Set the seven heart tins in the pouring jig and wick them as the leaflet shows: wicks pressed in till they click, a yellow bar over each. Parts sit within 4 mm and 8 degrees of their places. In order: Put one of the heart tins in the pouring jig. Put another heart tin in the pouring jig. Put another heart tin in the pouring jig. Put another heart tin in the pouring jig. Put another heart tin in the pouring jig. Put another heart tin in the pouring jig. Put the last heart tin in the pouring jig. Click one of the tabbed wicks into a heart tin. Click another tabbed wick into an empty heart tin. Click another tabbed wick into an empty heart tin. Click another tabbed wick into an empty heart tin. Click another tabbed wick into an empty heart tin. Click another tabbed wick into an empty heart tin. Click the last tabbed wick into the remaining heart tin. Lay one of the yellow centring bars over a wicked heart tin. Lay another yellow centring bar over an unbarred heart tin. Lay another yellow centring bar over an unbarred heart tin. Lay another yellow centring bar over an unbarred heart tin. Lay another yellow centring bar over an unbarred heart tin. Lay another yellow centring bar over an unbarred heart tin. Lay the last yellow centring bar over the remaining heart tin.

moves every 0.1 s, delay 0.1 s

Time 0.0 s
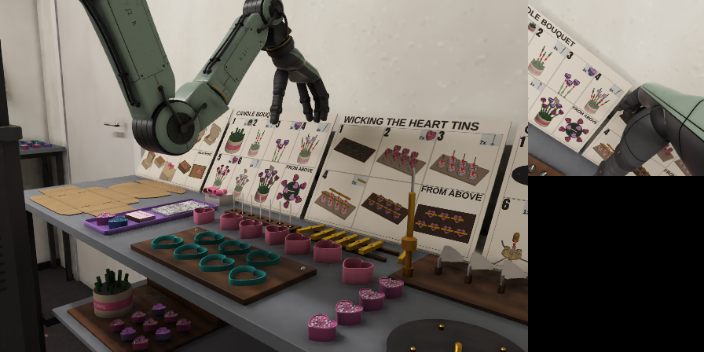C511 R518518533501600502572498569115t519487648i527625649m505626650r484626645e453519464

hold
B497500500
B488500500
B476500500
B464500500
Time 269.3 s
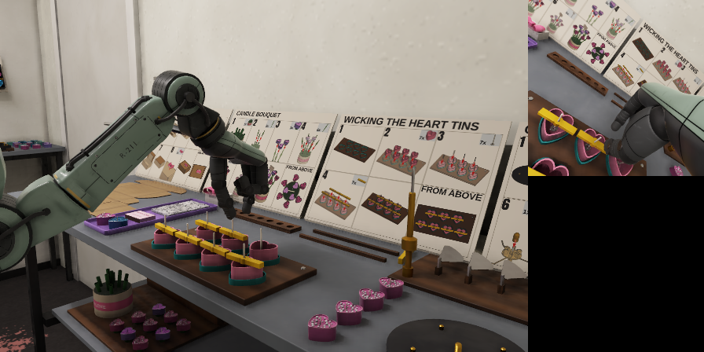C511 R488557468506600506577491564008t520537649i521576650m508553590r487548580e402552409

R526499507500518500500t499501500i500498500m501500500r499500500
R526500507500518500500r499500500
R527500506500518499500m500500501r500500501
R529501506500518499500r501500500
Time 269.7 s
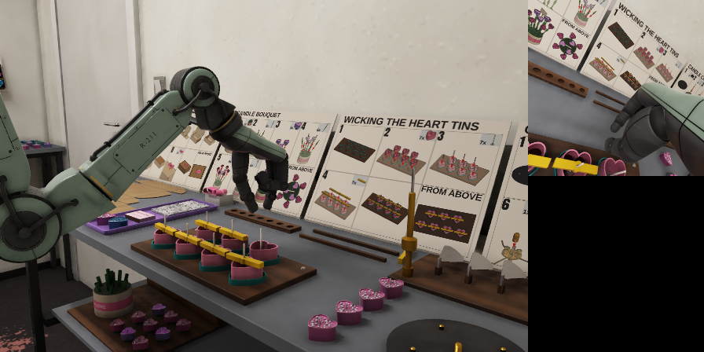C511 R499556471507600505590492542004t519539648i521573650m508553589r486548580e409550415

R529501506500518499500
R529501507499518499500
R528500507499518499500
R527499506500518499500
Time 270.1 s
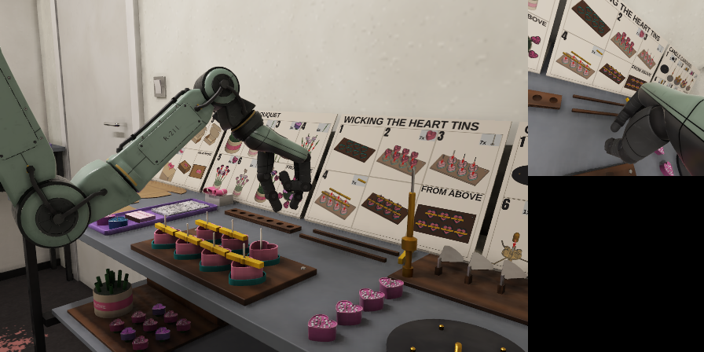C511 R512557473508600502598492516005t519539649i521573650m508553590r487548580e418547422

R526499505500518499500
R524499503500518500500
R527499501500518500500
R533500500500516499500
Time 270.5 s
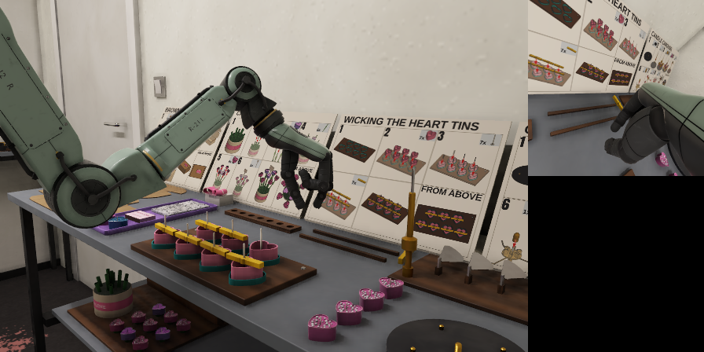C511 R523556475508600500599492488005t519539649i521573650m508553590r487548580e427541430

R538500499500515499500
R540500499500515499500
R541500498500514499500
R541502496500514499500
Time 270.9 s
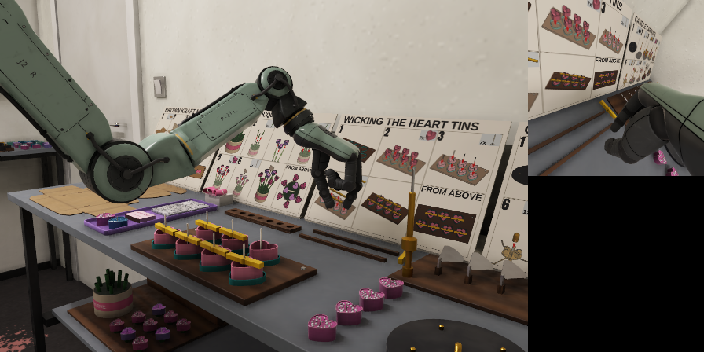C511 R539556475508600498593492464005t519539649i521573650m508553590r487548580e439533437

R539502493500515500500
R535501491500514500500
R531500488500510499500
R526500484
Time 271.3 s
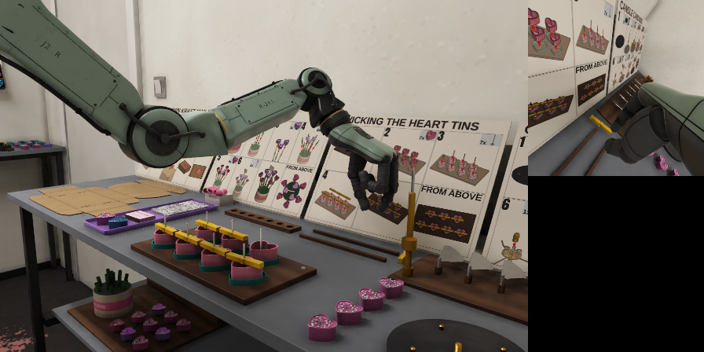C511 R556557472506600496583493445005t519539649i521573650m508553590r487548580e453519443

R521500483500501499500
R516501485
R512501488
R508501491
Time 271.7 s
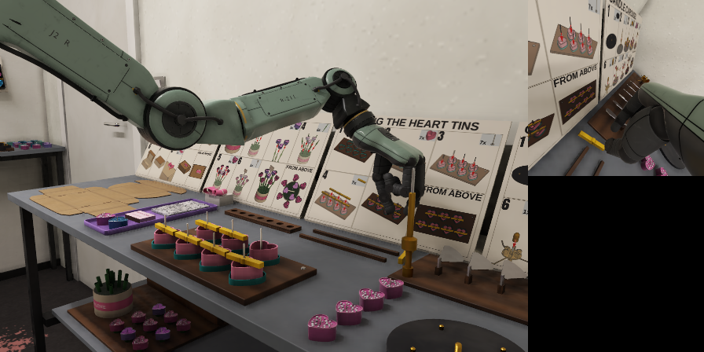C511 R566557465507600496580492441005t519539649i521573650m508553590r487548580e460513441

R505500495
hold
hold
R500500500
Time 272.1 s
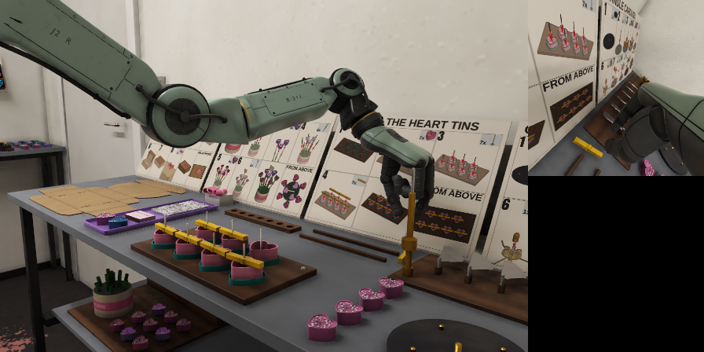C511 R568558462507600496581492441005t519539649i521573650m508553590r487548580e461512440

hold
R500502500
R500508500e500509500
R500517500e500518500
R500523500e500523500
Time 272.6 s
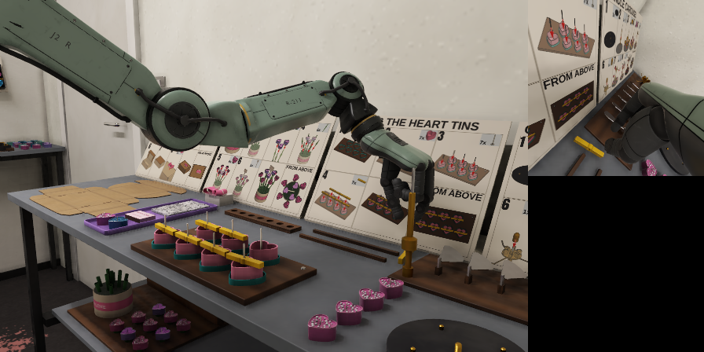C511 R568560462507600496581492441005t519539649i521573650m508553590r487548580e461514440

R500525500e500523500
R500524500e499522500
R500518500e500521500
R500510500e500515500
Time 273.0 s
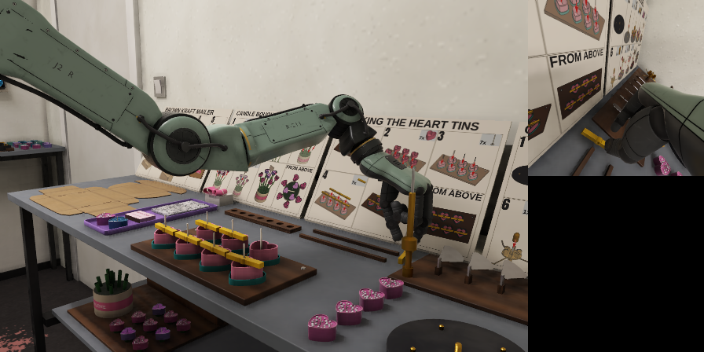C511 R568571462507600496581492441005t519539649i521573650m508553590r487548580e461524440

hold
hold
hold
R499500500
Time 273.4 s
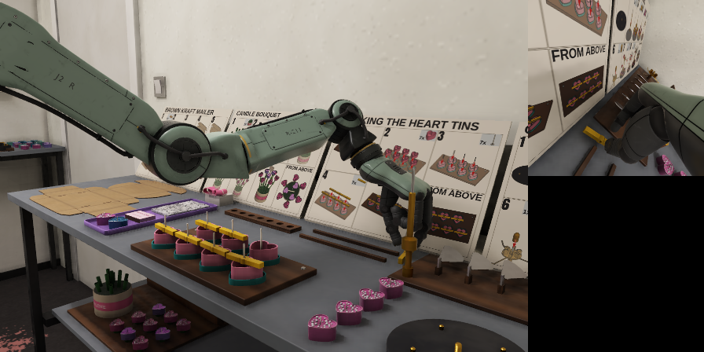C511 R568572462507600496581492441005t519539649i521573650m508553590r487548580e461527440

hold
R499501500
R498503499
R497505498500501500500
R498506498
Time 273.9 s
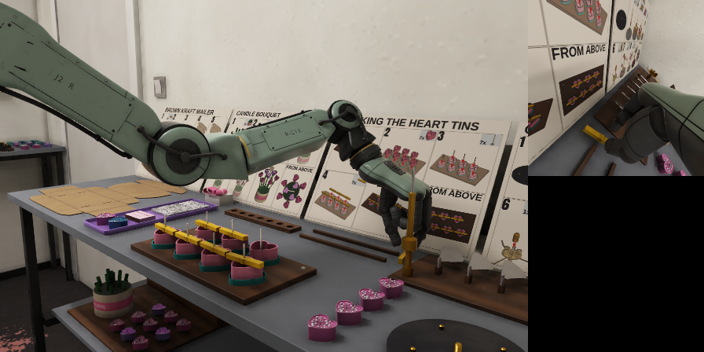C511 R568573462507600496581492441005t519539649i521573650m508553590r487548580e461528440

R499506499
R499505500
R499505500
R500505500
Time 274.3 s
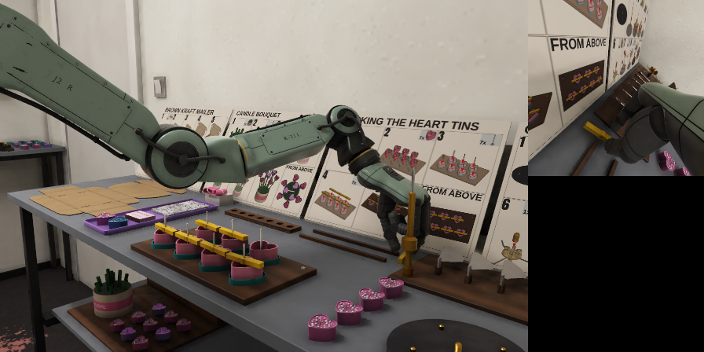C511 R567575462507600496580492441005t519539649i521573650m508553590r487548580e460529440

R500504500
R500503500
R500503500
R500502500
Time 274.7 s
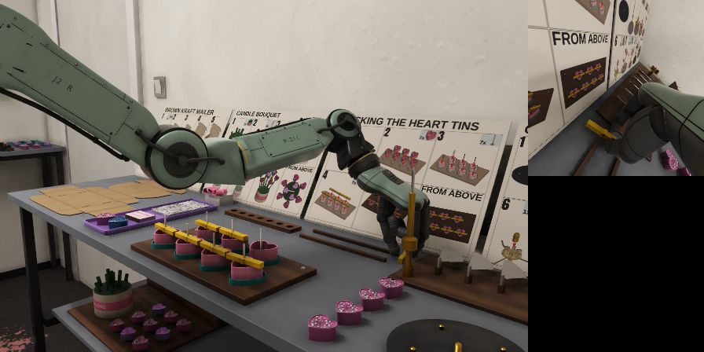C511 R567577462507600496580492441005t519539649i521573650m508553590r487548580e460529440

R500501500
R500501500
R501502500
hold
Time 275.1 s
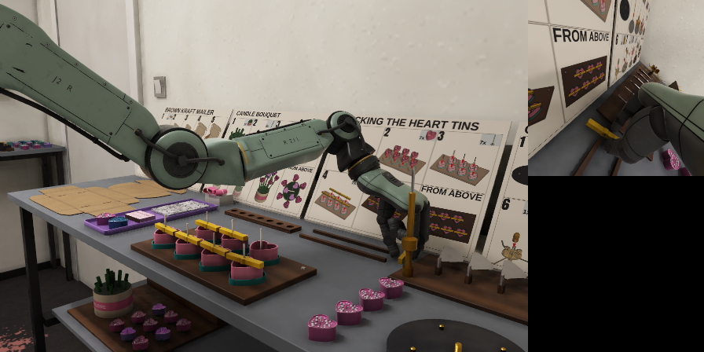C511 R567578462507600496580492441005t519539649i521573650m508553590r487548580e460529440

R500500500
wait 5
R499500501
hold
R500501501
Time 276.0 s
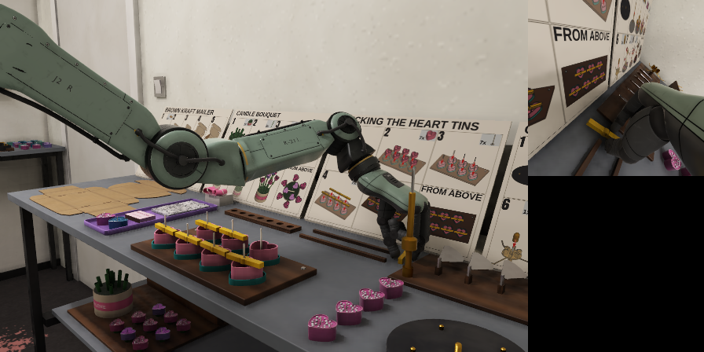C511 R567579462507600496580492441005t519539649i521573650m508553590r487548580e460529440

hold
R500500500t501501500
hold
Ri500498500
Rt500504500i500495500
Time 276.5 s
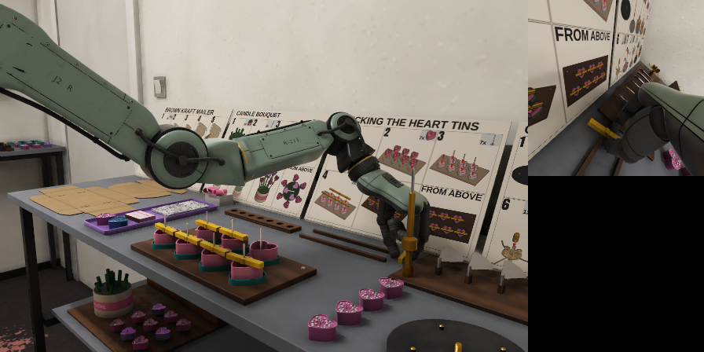C511 R567579462507600496580492441005t519539649i521573650m508553590r487548580e460529440

Rt500505500i501494500
Ri501494500
Rt500505500i501494500
Rt500503499i500496499
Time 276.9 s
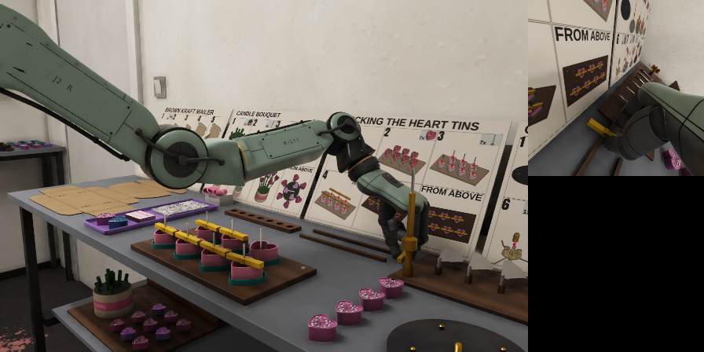C511 R567579462507600496580492441000t519543649i522568651m508553590r487548580e460529440

Rt501506498i501493497m500500497r500501497
Rt501509497i501491496m500500496r500500496
hold
Rt501510497i501490497m500500496r500500497
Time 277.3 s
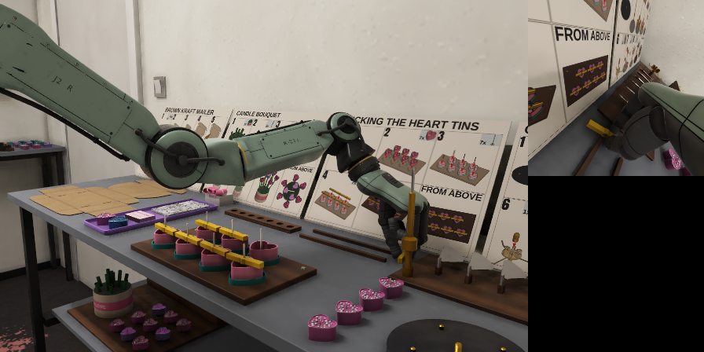C511 R567579462507600496580492441000t519543649i522567650m508553586r487549577e460529440

Ri502490497m500500496r500500497
Rm500500496r500500497
Rm500500496r500500497
Rm500500496r500501497
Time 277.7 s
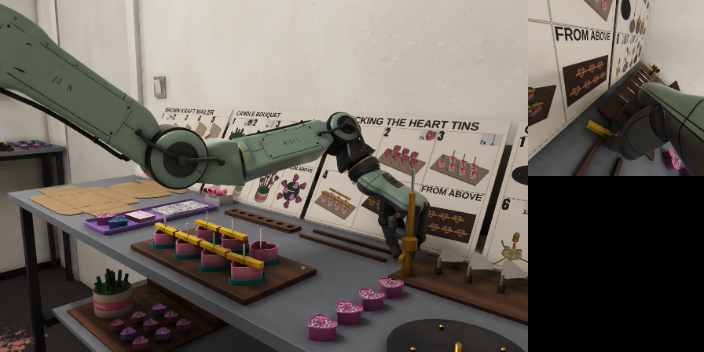C511 R567579462507600496580492441000t519544648i522567651m508553582r487548573e460529440

R500497500
R499494500m500500497r500501497
R499491501
R498488502t502509498m500501498r499501498
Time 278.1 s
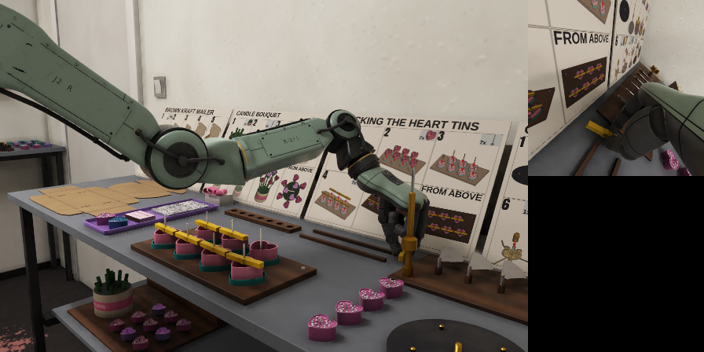C511 R567577462507600496580492441000t519544648i522567651m508553578r487550570e460529440

R496488503498501498500
R494491504496502496500m500501499r499502499
R491494506494504493500
R490496507492505491500
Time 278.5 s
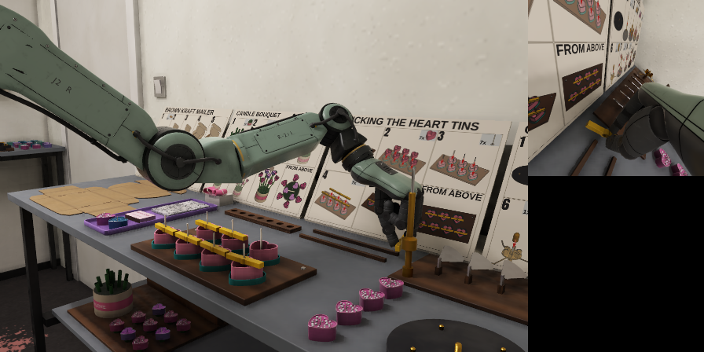C511 R565572463512599492578486439000t519544649i522567651m508554576r486551568e458530441

R488499508490506490500
R487500509490506490500
R487499509490506490500
R487499509490506490500
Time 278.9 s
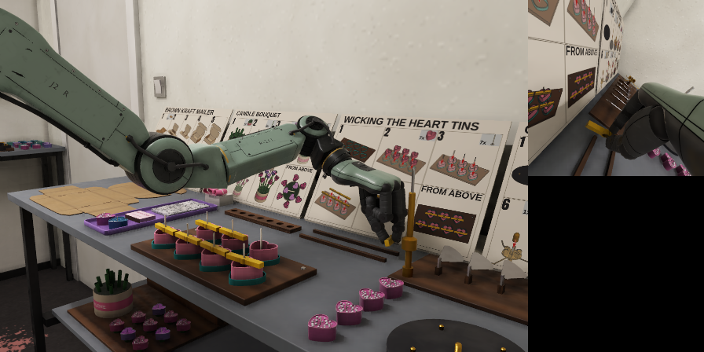C511 R560571466525594477569466436000t519544649i522567651m508554576r486552568e453533446

R488500509491506490500
R489501508491505490500
R491502507491505491500
R492505506492505492500
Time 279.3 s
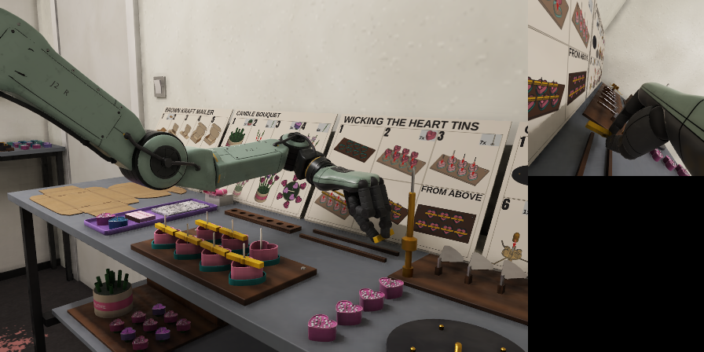C511 R555571469536585462557447437000t519544649i522567651m508554576r486552568e449532452

R494507506494504493500t503510497i501490497
R496507504495504494500
R498505503496503495500
R499504502497502497500
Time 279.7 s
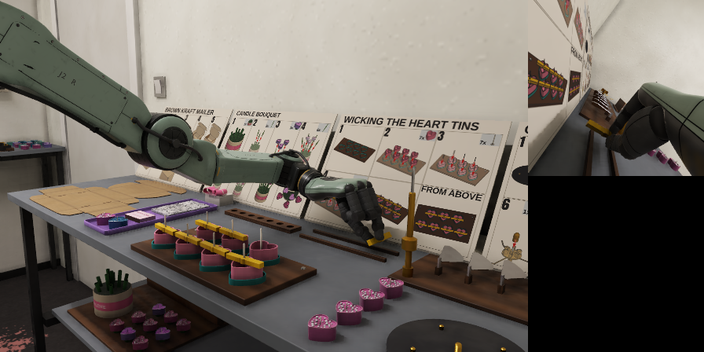C511 R553573471543577452547436439000t520544649i522567651m508554576r486552568e451525459

R498503501498501499500e512470514
R498500500499501499500
hold
hold
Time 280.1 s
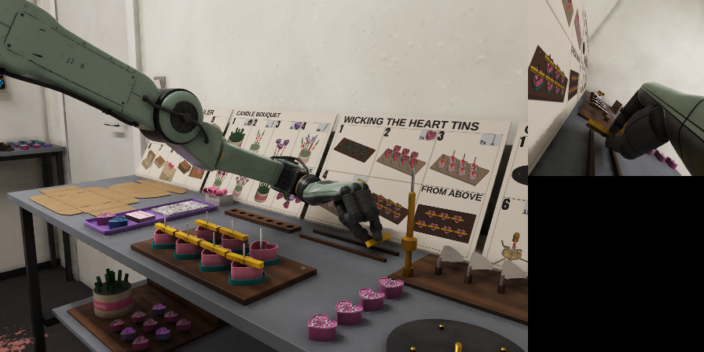C511 R552574472544574449544433440000t520544649i522567651m508554576r486552568e455514464

hold
hold
R500501500
R500502500e500503500
R500503500e499506500
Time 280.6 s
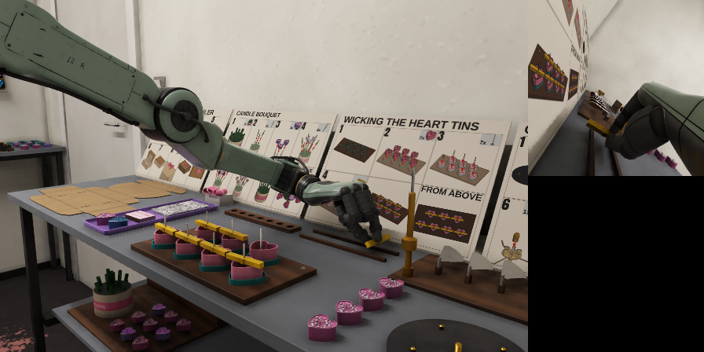C511 R552574471544574449544433440000t520544649i522567651m508554576r486552568e455513464

R500504500e500505500
R500503500e500503500
R500503500e500503500
R500502500
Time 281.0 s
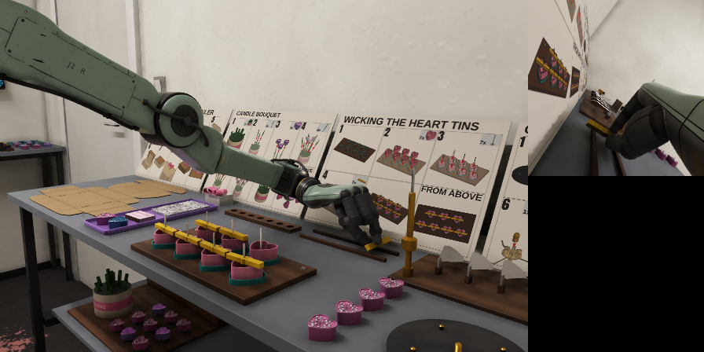C511 R552575472544574449544433440000t520544649i522567651m508554576r486552568e455516464

hold
hold
hold
Re497508497
R498501499
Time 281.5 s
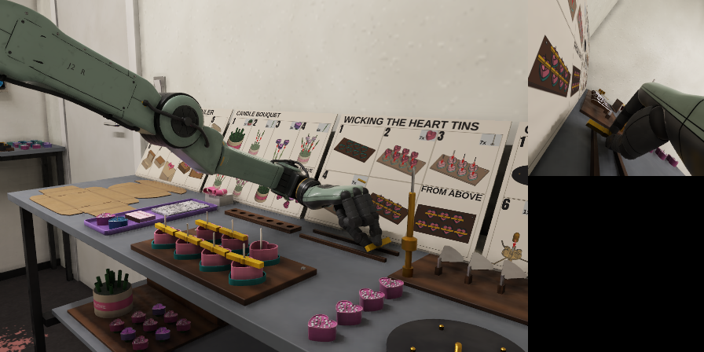C511 R552576472544574449544433440000t520544649i522567651m508554576r486552568e455516464

hold
R499500499
R500500499
hold
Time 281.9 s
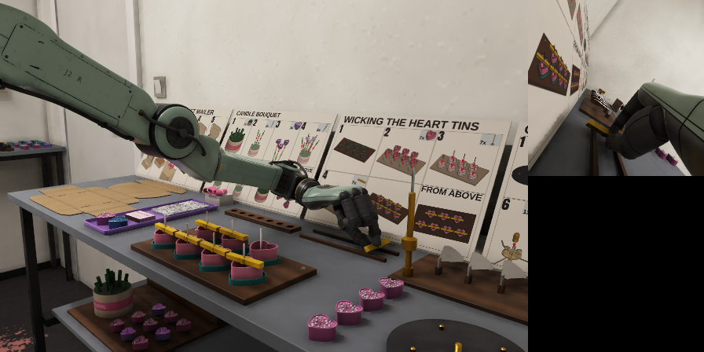C511 R552576471544574449544433440000t520544649i522567651m508554576r486552568e453521462

R500500499
hold
hold
hold
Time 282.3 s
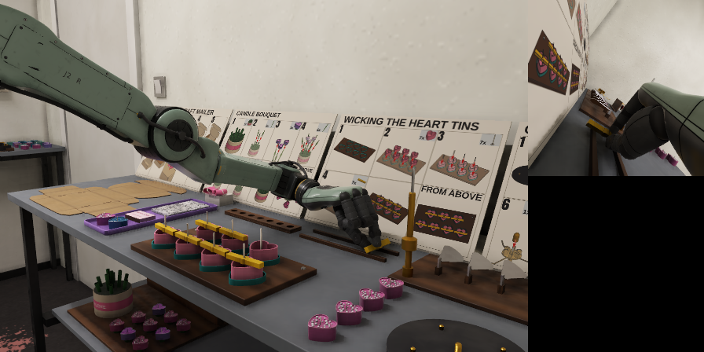C511 R552576471544574449544433440000t520544649i522567651m508554576r486552568e452522462

R500501500
hold
R500501500
hold
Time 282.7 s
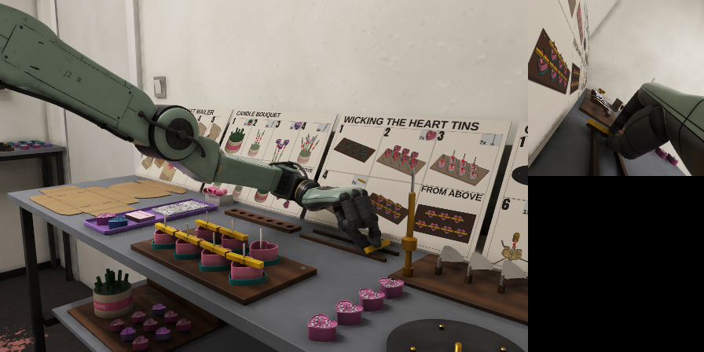C511 R552577471544574449544433440000t520544649i522567651m508554576r486552568e453521462

hold
R500501500
hold
hold
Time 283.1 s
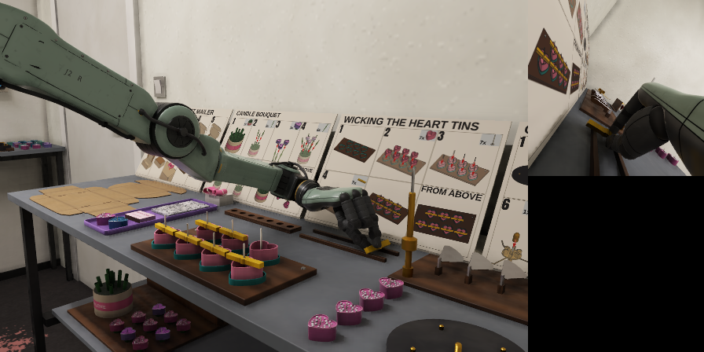C511 R552577471544574449544433440000t520544649i522567651m508554576r486552568e453520463

hold
Rt502509497
R499501500t501504499i501495499
Rt500499500i500500499
R499500501i500501500
Rt500499500
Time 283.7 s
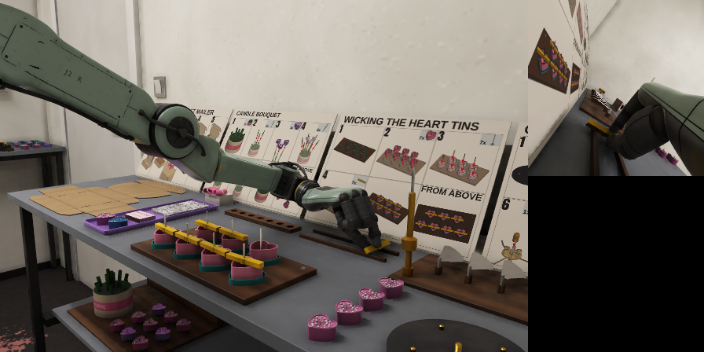C511 R552577471544574449544433440000t520544649i522568651m508554576r486552568e453521463

R500500500t500498500
Rt500497500i500501499
Rt500495500i499502499
Ri499503499
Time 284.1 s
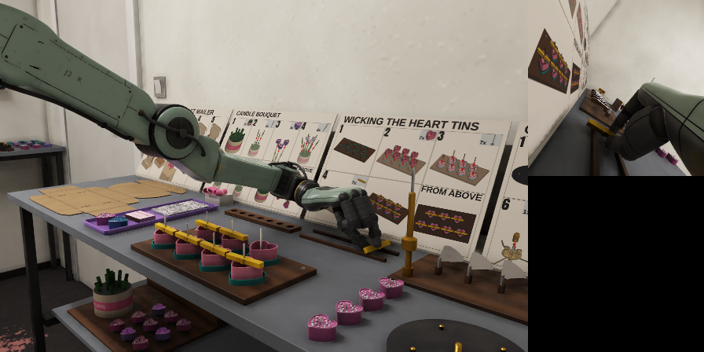C511 R552577471544574449544433440000t520543648i522569651m508554576r486552568e453521463

Rt500495501
Rt500495501i500501500
Rt500495501
Rt500495501
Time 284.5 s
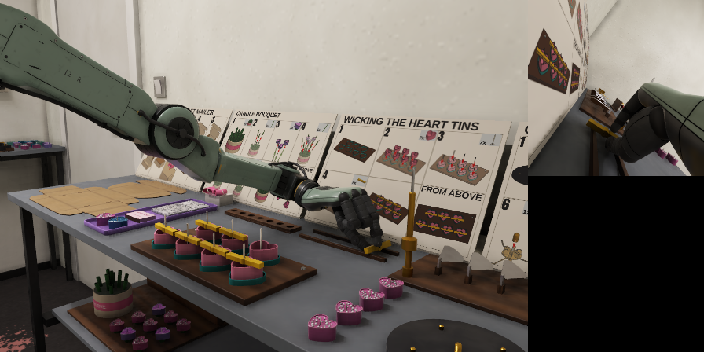C511 R552577471544574449544433440002t520542648i521572650m508554576r486552568e453521463

Rt500494501
R499501501
R499500502t500494502
R499500502
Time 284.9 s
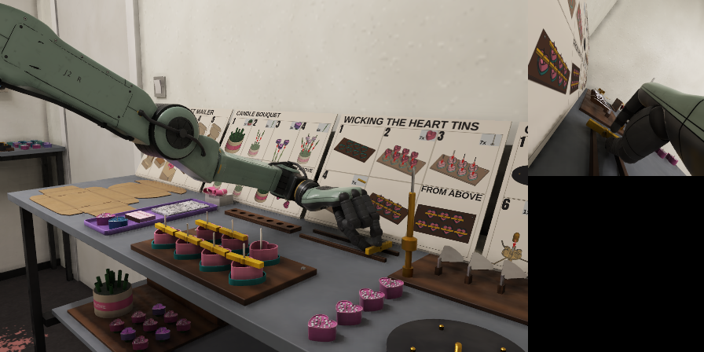C511 R552577471544574449544433440003t520541648i521572650m508554576r486552568e453521463

R498500502t500494502
R498501502
R498502502
R498501503
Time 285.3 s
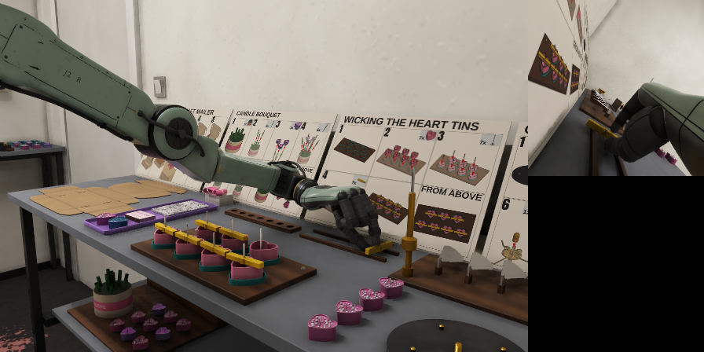C511 R551576472544574449543433440004t520540649i521572650m508554576r486552568e452521463

R497501503
R497501504
R498501504
R498500503t499494501
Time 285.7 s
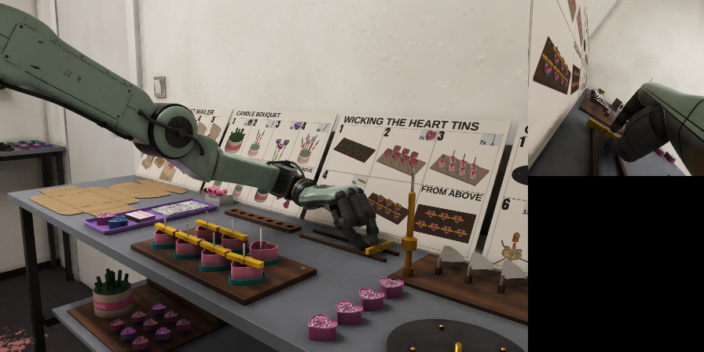C511 R550576473544574449543433440004t520540649i521572650m508554576r486552568e452520464

R498499502
R498498501502500502500
R499496499504500504500t499493500i500503500m500499502r500499502
R501493498507500506500i500502500m500501505r500498506
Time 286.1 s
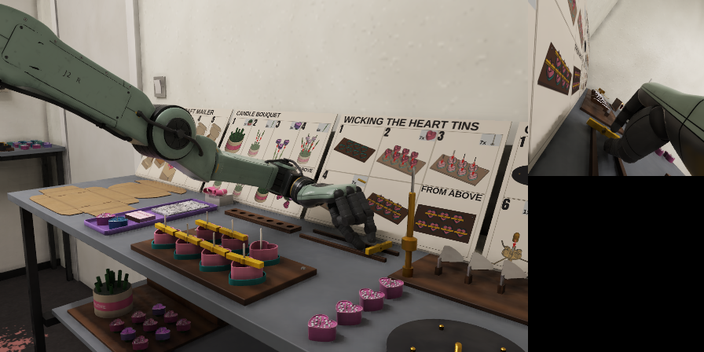C511 R549576474543575450544434439006t520537649i521572650m508554576r486552568e451523463

R503490498510500508500t499498500m500500506r501497508
R503491497512500510500t500504499m500497507r501498508
R504494496513499511500t500507499m500497506r501499506
R506496495513499511500m500499506
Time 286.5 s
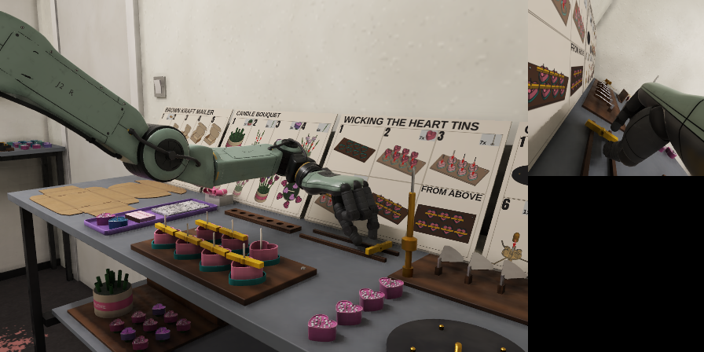C511 R550573474533586461552449431011t519533649i521574650m508553582r487549576e449530457

R506497495513500511500t500503500m500502504r500500502
R507497496513500510500m500501503
R506498496511500510500
R505499496509500508500m500500501
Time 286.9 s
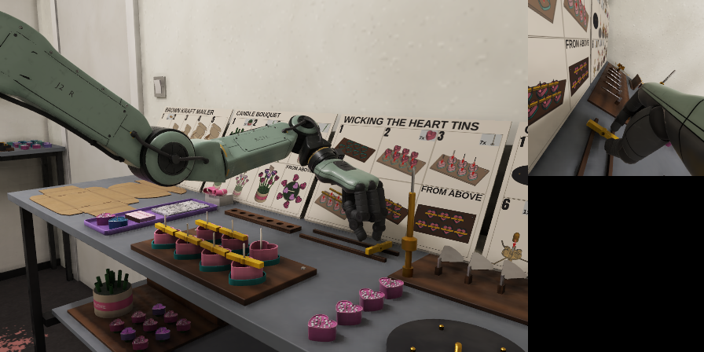C511 R552572472518596480558473424006t519539649i521574650m508553588r487549579e453531452

R505499496508500507500
R504499497506500505500
R503499497504500503500
R501500499503500502500
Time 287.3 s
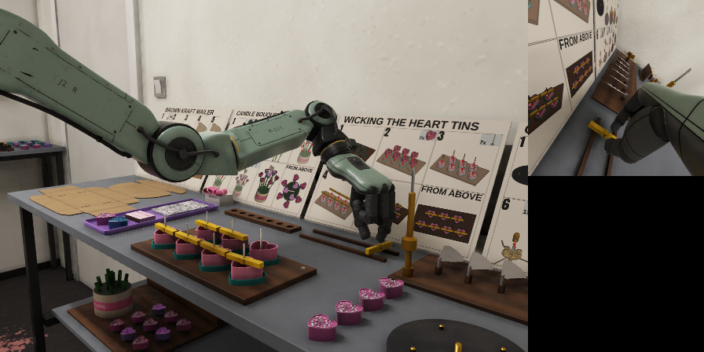C511 R554572471508599492561489421005t519539649i521574650m508553589r487549579e457528449

hold
hold
hold
R502502499
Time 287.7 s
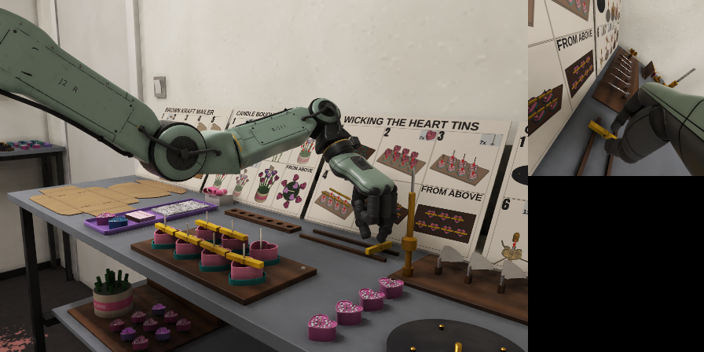C511 R554572471506600494561492421005t519539649i521574650m508553589r487549579e458528449

R504503498
R505504498
R504505498
R503506499
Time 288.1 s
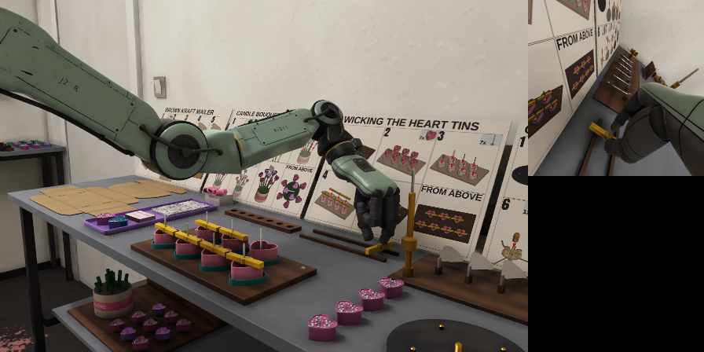C511 R555573470506600494561492421005t519539649i521574650m508553589r487549579e459527449

R501506500
R500505500
R500504500
hold
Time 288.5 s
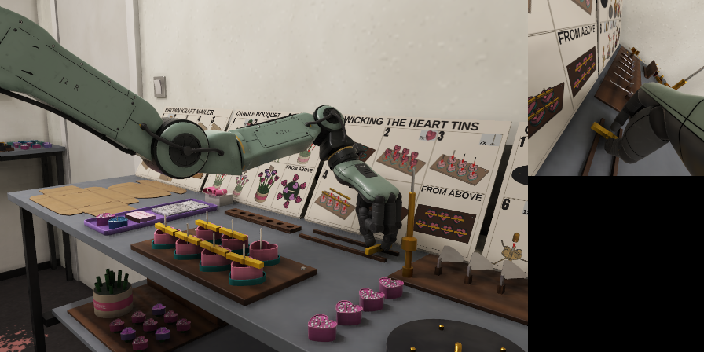C511 R556576470506600494561492421005t519539649i521574650m508553589r487549579e459527448

R500501501
hold
R500500500
hold
R499500501
R499499503
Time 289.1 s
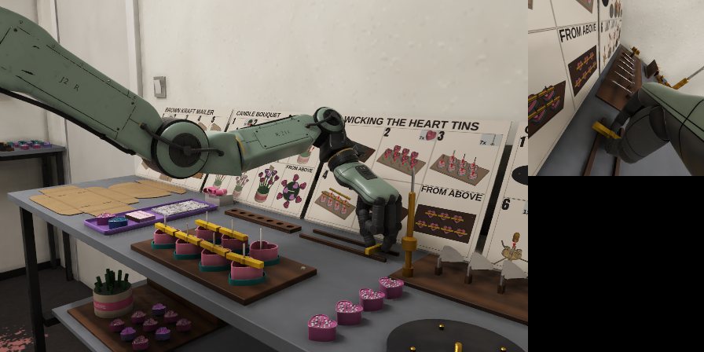C511 R556577470506600494561492421005t519539649i521574650m508553589r487549579e459526448

R499498503
R498498503
R498498503
R498498503
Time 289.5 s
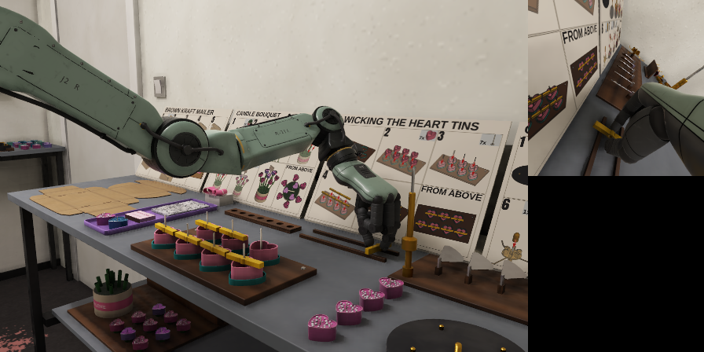C511 R555576471506600494561492421005t519539649i521574650m508553589r487549579e459526449

R498498502
R498499502
R498499502
R498498503
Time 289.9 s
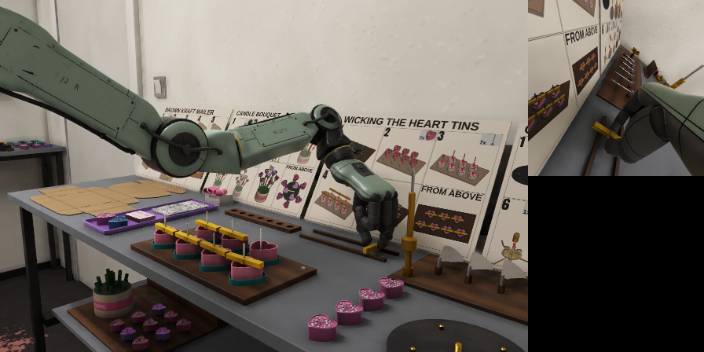C511 R555576473506600494561492421005t519539649i521574650m508553589r487549579e459526450

R497498503
R497497503
R498496502
R499496502
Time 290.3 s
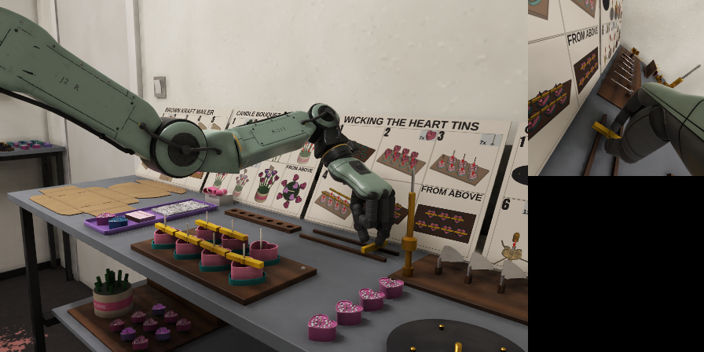C511 R554575474506600494561492421005t519539649i521574650m508553589r487549579e458526450

R499497499
R500497496
R501498494
R501498494500499500500
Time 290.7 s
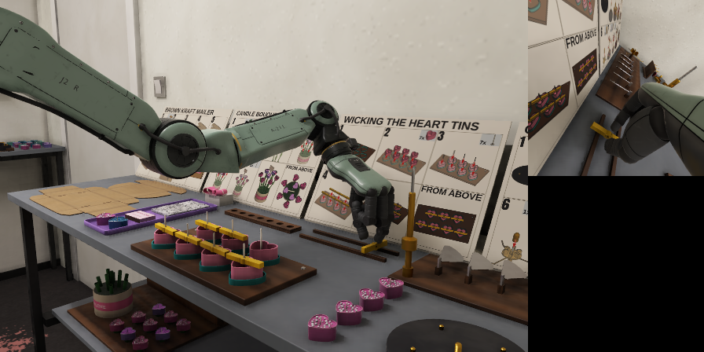C511 R553573473506600494561492421005t519539649i521574650m508553589r487549579e458527450

R500499494
R500499495
R501499497
hold
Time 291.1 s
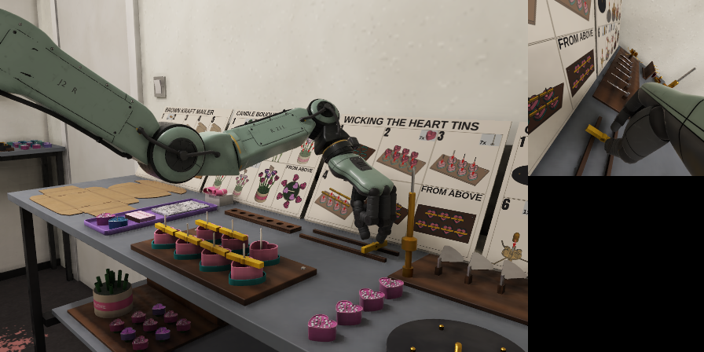C511 R553572471506600494562492422005t519539649i521574650m508553589r487549579e457529448

R500500500
hold
hold
R500500500e500497500
Re500494500
